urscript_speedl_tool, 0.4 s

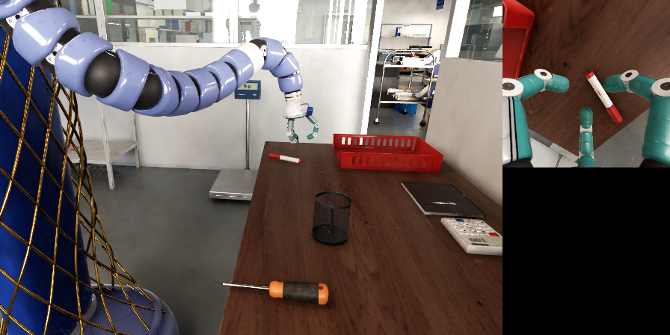R 183 336 1190, 22 97 -3, -97 22 9, 46, tips 0 -31 132, 27 15 133, -27 15 133. Camera 427, 0 35 94, 100 -1 0

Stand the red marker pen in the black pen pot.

speedl(in_tool([-0.050, 0.019, 0.020, -0.34, -0.05, -0.14]), a=5)
rq_move(172)
set_thumb([0.000, 0.000, 0.000])
set_index([0.000, 0.000, 0.000])
set_middle([0.000, 0.000, 0.000])
